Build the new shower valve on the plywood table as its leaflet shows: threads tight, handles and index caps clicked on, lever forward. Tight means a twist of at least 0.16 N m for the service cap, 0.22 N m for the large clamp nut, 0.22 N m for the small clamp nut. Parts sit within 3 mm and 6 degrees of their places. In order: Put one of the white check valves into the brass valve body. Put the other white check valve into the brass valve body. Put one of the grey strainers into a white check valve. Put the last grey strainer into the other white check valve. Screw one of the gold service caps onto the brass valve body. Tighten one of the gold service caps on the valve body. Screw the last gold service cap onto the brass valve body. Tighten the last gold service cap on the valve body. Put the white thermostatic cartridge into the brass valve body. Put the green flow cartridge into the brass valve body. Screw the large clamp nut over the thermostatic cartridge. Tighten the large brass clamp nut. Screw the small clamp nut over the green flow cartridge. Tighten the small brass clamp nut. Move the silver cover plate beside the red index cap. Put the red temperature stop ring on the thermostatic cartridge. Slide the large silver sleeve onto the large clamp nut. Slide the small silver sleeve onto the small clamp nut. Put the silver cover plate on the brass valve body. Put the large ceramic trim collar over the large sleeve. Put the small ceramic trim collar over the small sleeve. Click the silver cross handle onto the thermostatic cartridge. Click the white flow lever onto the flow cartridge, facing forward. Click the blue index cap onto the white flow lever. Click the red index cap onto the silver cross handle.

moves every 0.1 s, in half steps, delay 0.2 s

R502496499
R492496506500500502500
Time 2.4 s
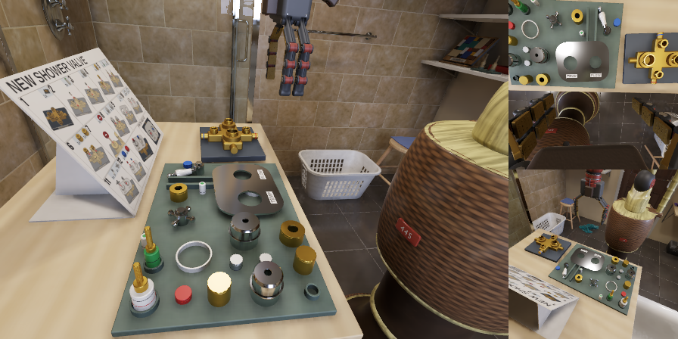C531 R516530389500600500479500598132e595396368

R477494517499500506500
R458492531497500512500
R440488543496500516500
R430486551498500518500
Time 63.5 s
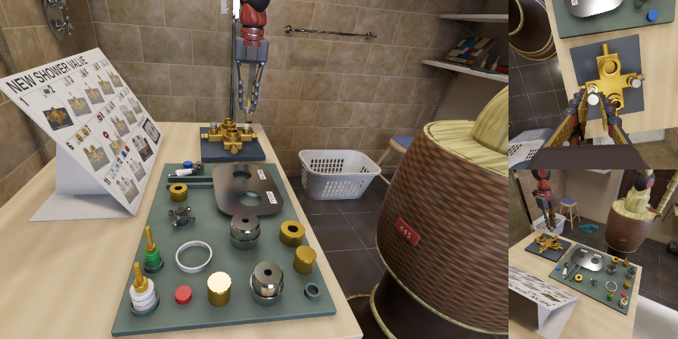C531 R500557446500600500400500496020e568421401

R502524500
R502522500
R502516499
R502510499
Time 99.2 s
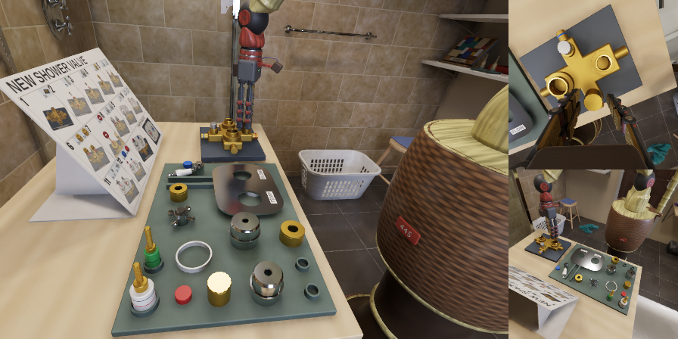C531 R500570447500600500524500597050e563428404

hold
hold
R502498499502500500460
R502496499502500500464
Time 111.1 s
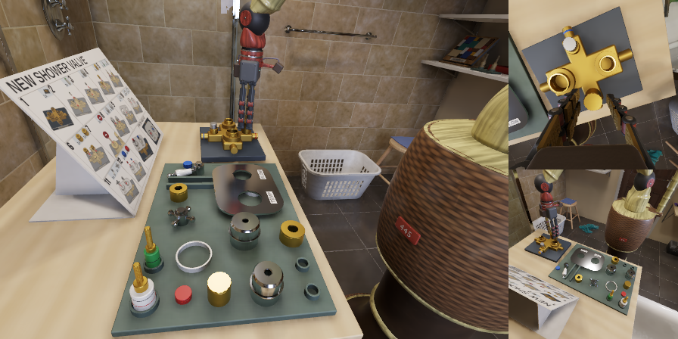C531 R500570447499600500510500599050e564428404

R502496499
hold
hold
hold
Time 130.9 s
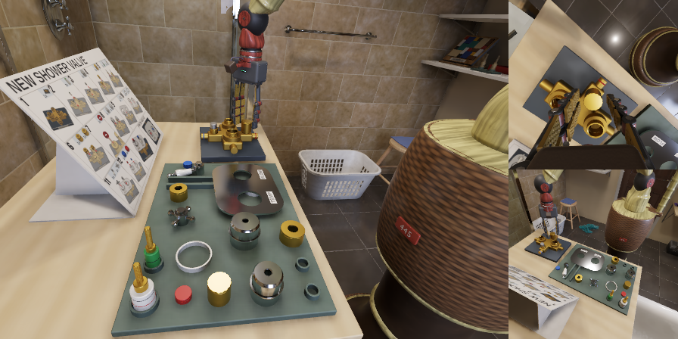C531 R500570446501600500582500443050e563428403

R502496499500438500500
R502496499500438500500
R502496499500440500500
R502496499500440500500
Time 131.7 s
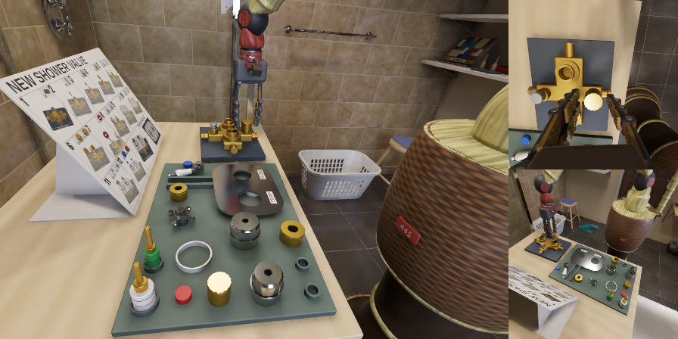C531 R500570446501600501595499533050e563428403

R502496499500440500500
R502496499500440500500
R502496499500438500500
R502496499500438502500
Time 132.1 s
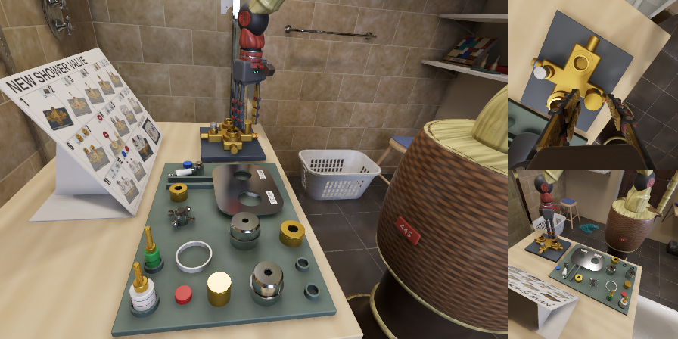C531 R500570446500600501570499572050e563428403

R502496499500438502500
R502496499502438500500
R502498499502448500500
R502498499500472500500
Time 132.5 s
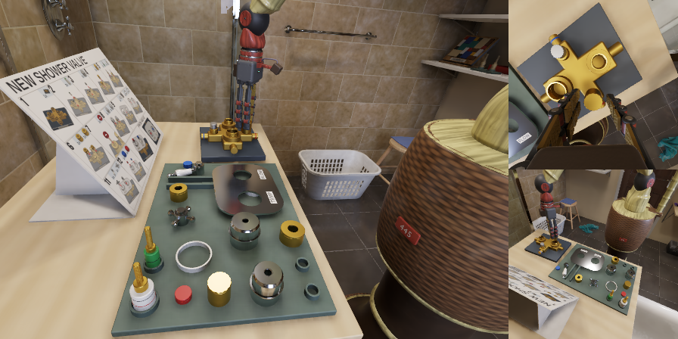C531 R500570446499600501524500597050e563428403

R504496499
hold
hold
hold
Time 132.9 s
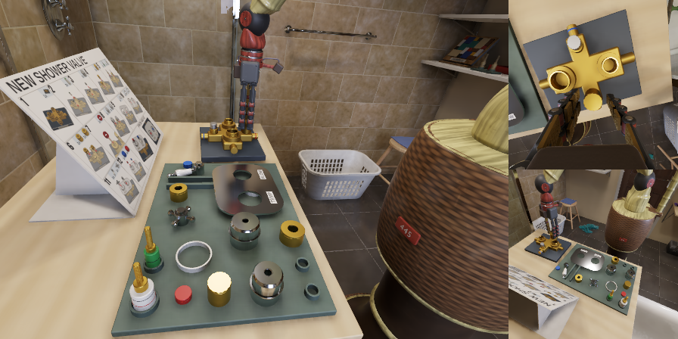C531 R500570447499600501506499600050e564428403

hold
hold
R502496499500500500460
R502496499500500500460
R502496499500500500460
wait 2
R502496499500500500460
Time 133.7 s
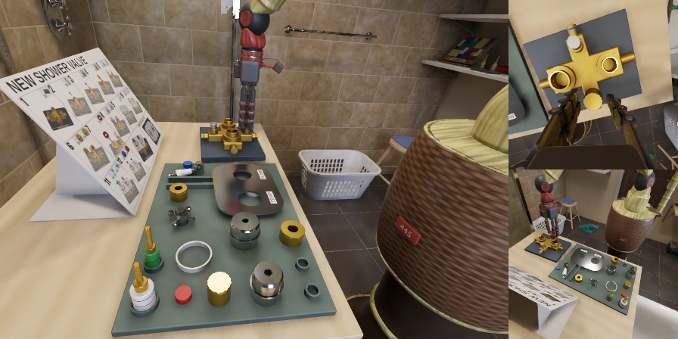C531 R500570447500600501507499600050e563428403

R502496499500500500460
R502496499500500500465
hold
hold
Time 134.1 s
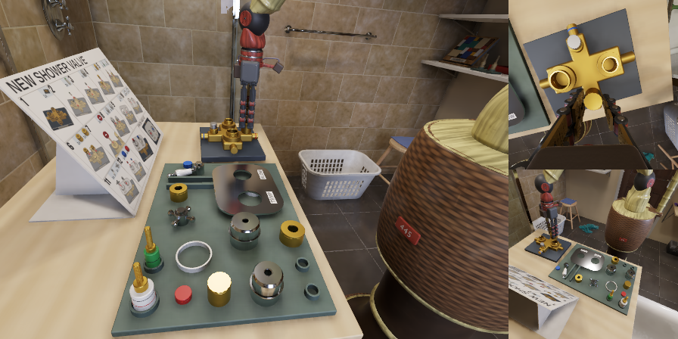C531 R500570446500600501506500600033e563428403

hold
hold
hold
hold
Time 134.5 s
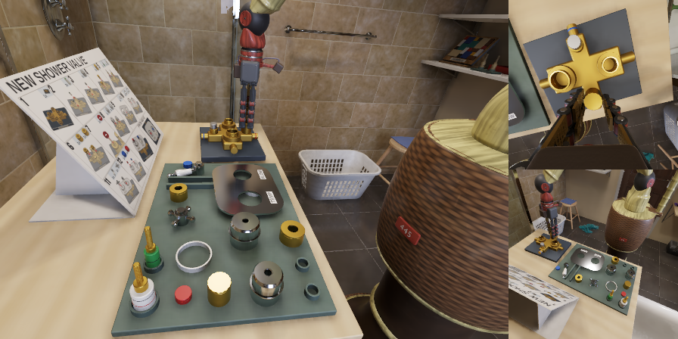C531 R500570446500600500506500600032e563428403

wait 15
R502496499502512500500
R502498499502544500500
R502498499500570500500
R502498499500578500500
R502496499502580500500
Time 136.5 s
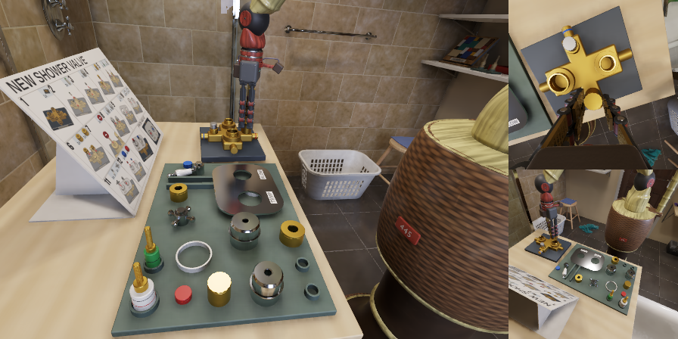C531 R500570446500600501528499596032e563428403

R502496499502580500500
R502496499500580500500
R502496499500578500500
R502496499502578500500
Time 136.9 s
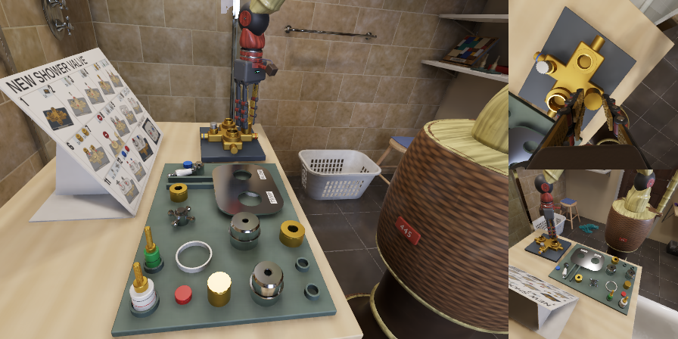C531 R500570446500600501577499564032e563428403

R502496499500580500500
R502496499500580500500
R502496499500580500500
R502496499500580500500
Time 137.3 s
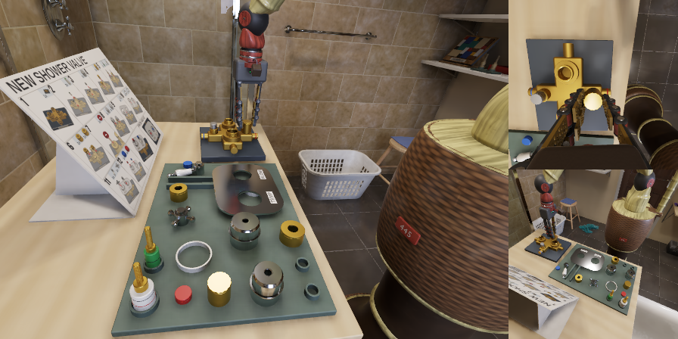C531 R500570446500600500599499517032e563428403

R502496499500580500500
R502496499500580500500
R502496499500580500500
R502496499500580500500
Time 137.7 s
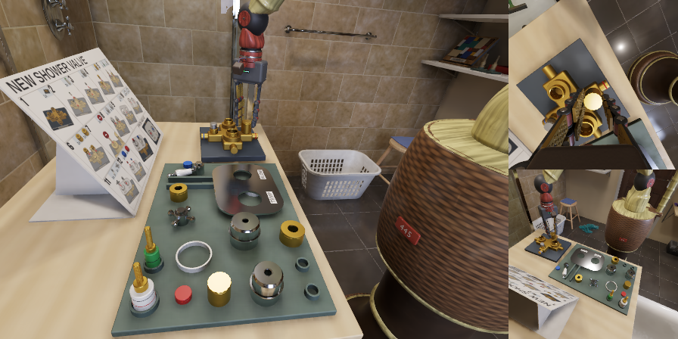C531 R500570446501600500591499459032e563428404

R502496499500580500500
R502496499500580500500
R502496499500580500500
R502496499500580500500
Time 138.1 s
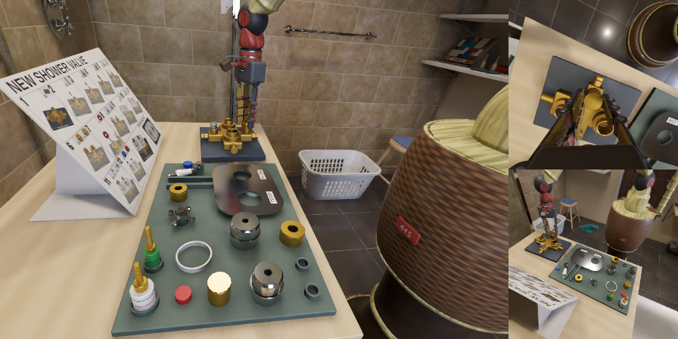C531 R500570446500600500552499414032e563428404

R502496499500566500500
R502496499500536500500
hold
hold
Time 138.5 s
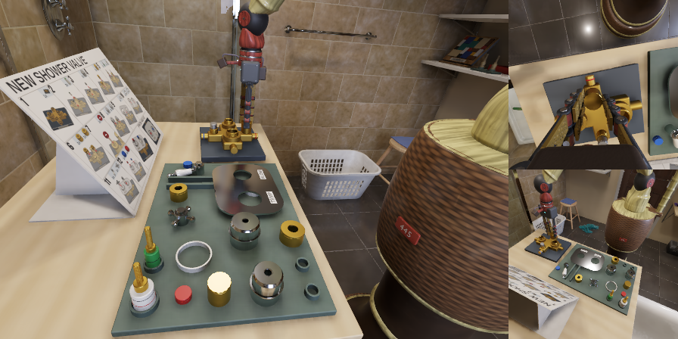C531 R500570446500600499495499400032e563428404

R502496499500500500518
hold
hold
hold
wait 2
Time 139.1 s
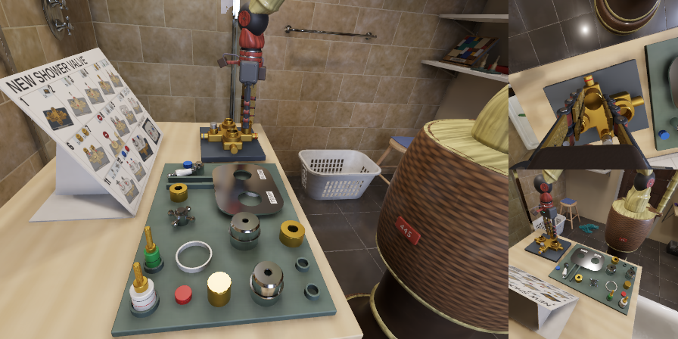C531 R500570446500600499493499400034e563428404

hold
hold
hold
hold
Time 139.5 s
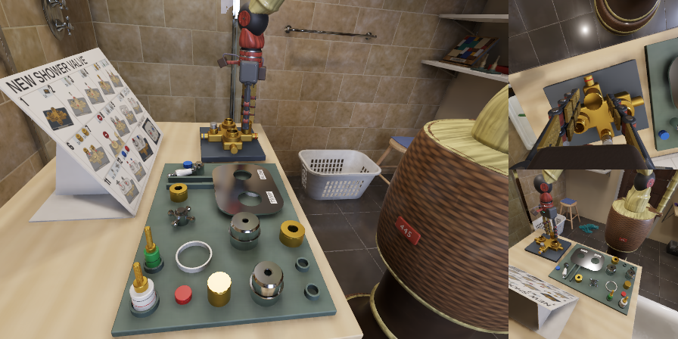C531 R500570446500600499493499400050e563429404

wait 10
R502496499500490500500
R502496499500466500500
R502496499500446500500
R502496499500440500500
R502496499500438500500
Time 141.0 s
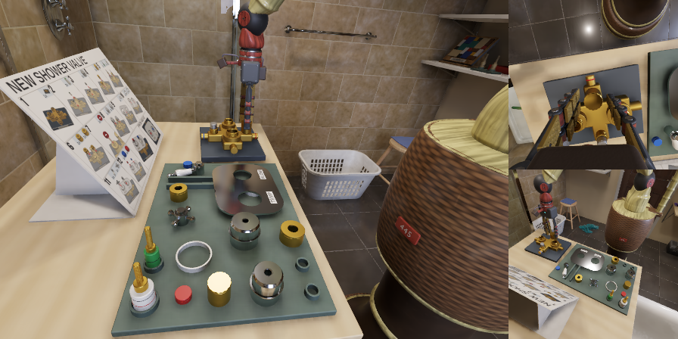C531 R500570446501600499516499401050e563429404

R502496499500438500500
R502496499500438502500
R504496499500438502500
R504496499500440500500
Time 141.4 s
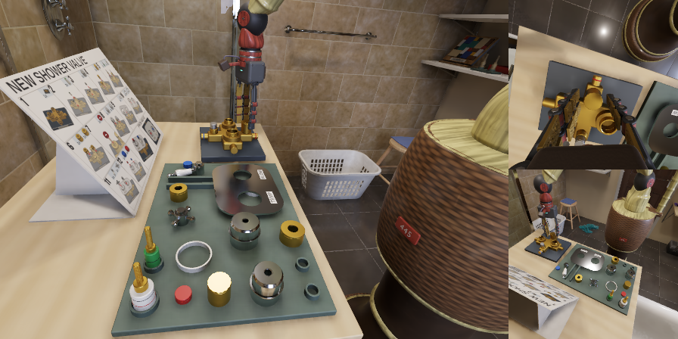C531 R500570446501600500559499419050e563429404

R502496499500440500500
R502496499500438500500
R502496499502438500500
R502496499502438500500
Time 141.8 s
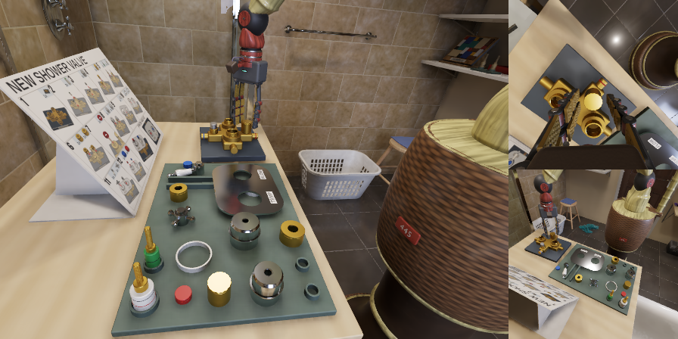C531 R500570446501600500589499454050e563428404

R502496499500438500500
R502498500500440500500
R502498500500440500500
R502496499500438500500
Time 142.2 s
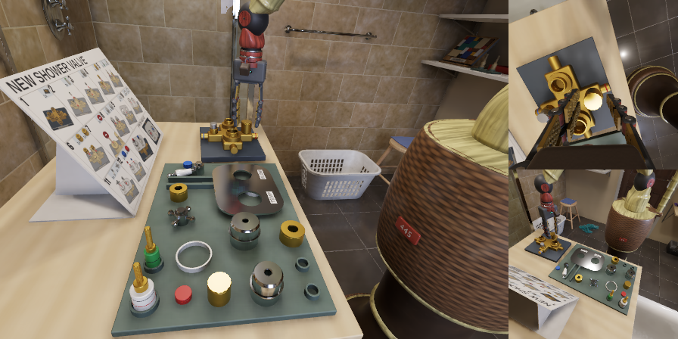C531 R500570446501600500600499493050e563428403

R502494499500438500500
R502496499500438500500
R502496499500438500500
R502496499500438500500
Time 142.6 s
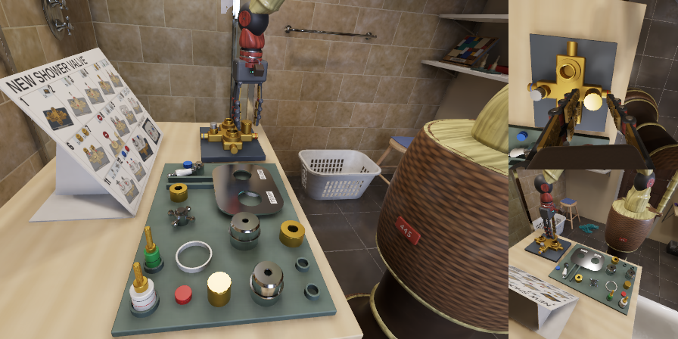C531 R500570446500600501590499543050e563428403

R502496499500440500500
R502496499500440500500
R502496499500438500500
R502496499500438500500
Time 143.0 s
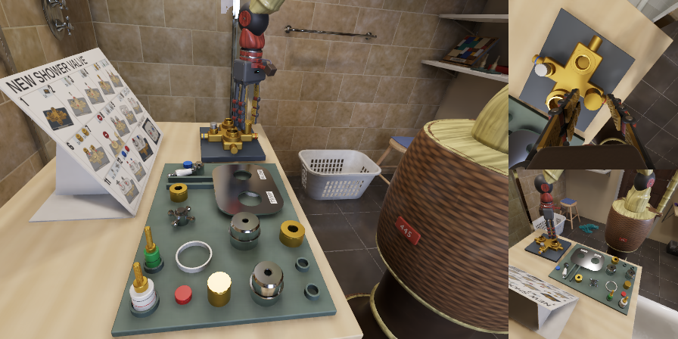C531 R500570446500600501561499579050e563428403

R502496499500438500500
R502496499500438500500
R502496499500448502500
R502496499500472502500
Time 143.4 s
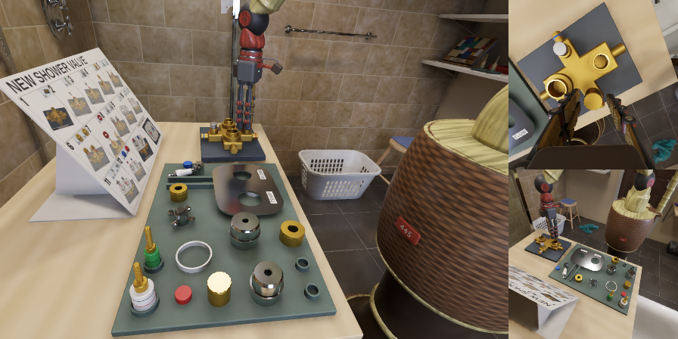C531 R500570446500600501524499597050e563428403

hold
R501498496
hold
hold
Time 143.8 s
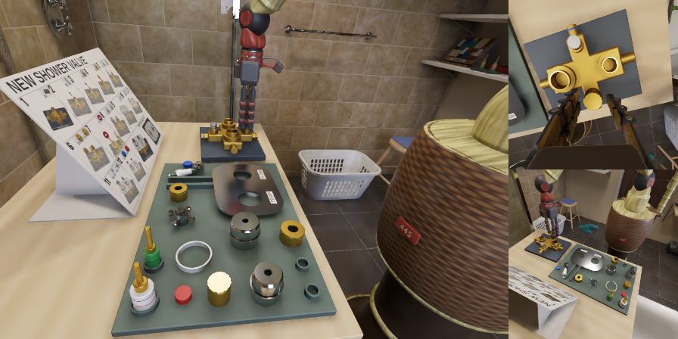C531 R500570447499600500506500600050e564428404

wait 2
R504496499500500500460
R502496499500500500460
R502496499502500500460
hold
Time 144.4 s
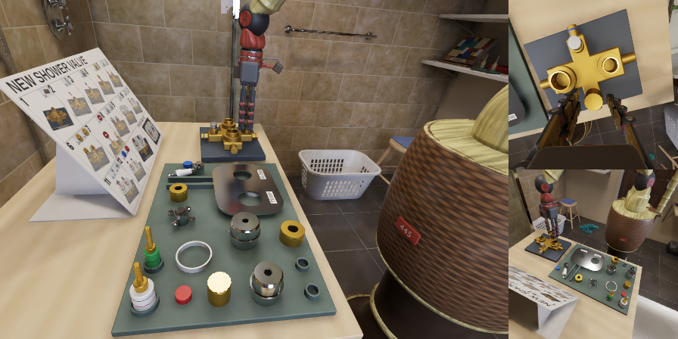C531 R500570446500600500507500600050e563428404

R502496499500500500460
R502496499500500500460
R502496499500500500465
hold
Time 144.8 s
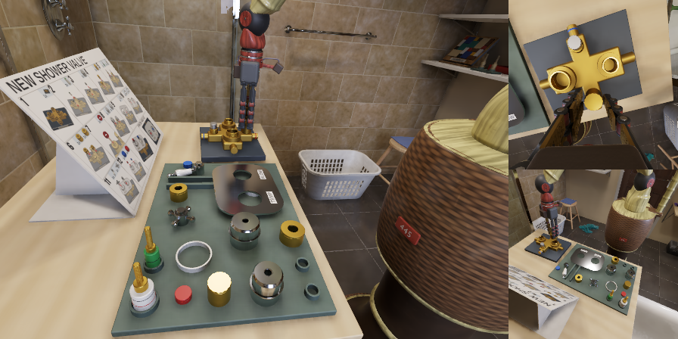C531 R500570446500600501507499600033e563428403

hold
hold
hold
R502496499
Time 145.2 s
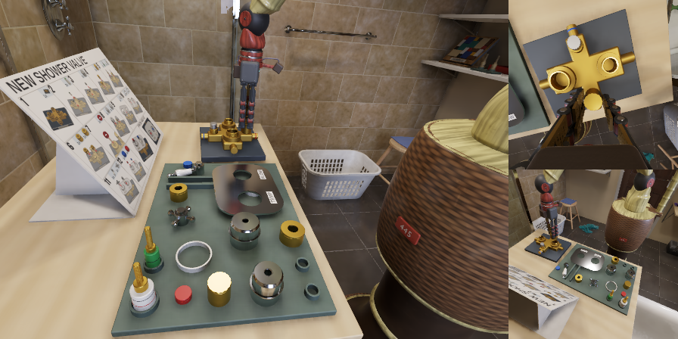C531 R500570446500600501507499600032e563428403

hold
hold
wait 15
R502496499500512500500
R502496499500544500500
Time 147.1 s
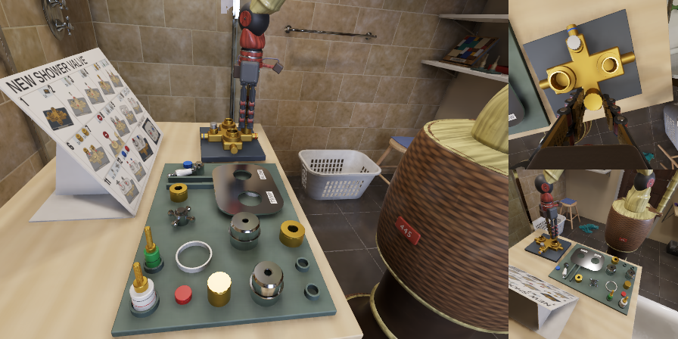C531 R500570446500600501507499600032e563428403

R502496499500570500500
R502496499500578500500
R502496499500578500500
R502496499500580500500
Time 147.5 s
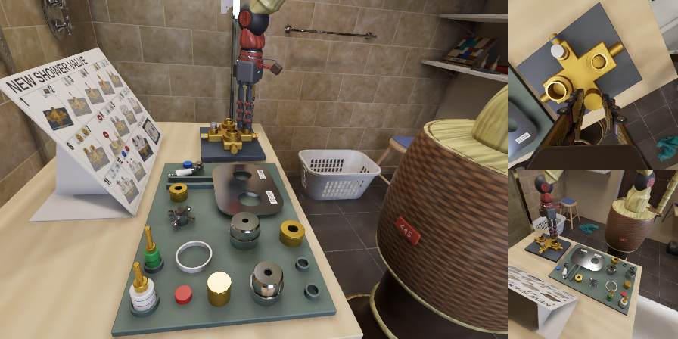C531 R500570446500600501548499588032e563428403

R502496499500580500500
R502496499500580500500
R502496499500490500500
hold
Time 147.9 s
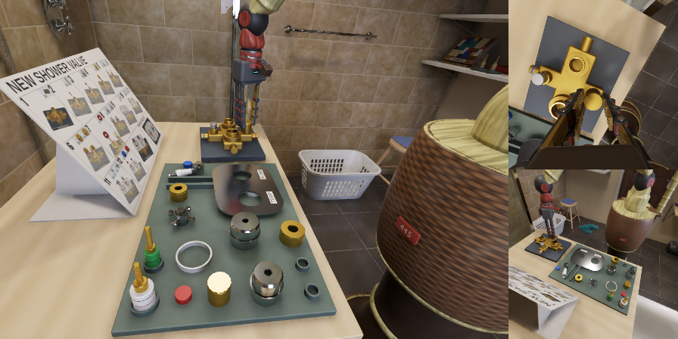C531 R500570446501600501585499553032e563428403

hold
hold
hold
R502496499500500500518
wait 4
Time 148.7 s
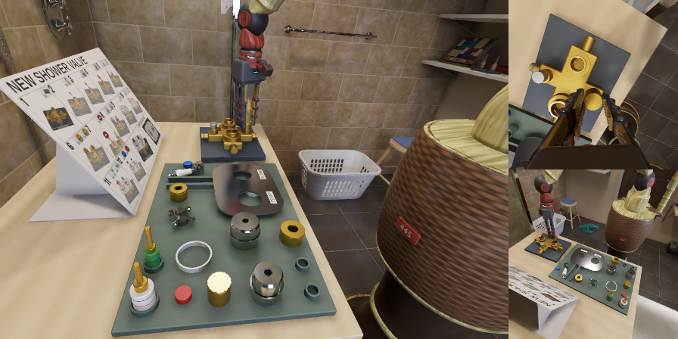C531 R500570446501600501579499561032e563428403

hold
hold
hold
hold
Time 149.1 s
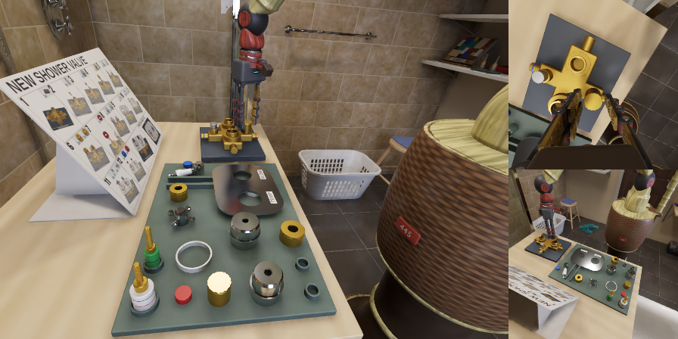C531 R500570446501600501579499562050e563428403

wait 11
R502496499500488500500
R502496499500464500500
R502496499500446500500
R502496499500438500500
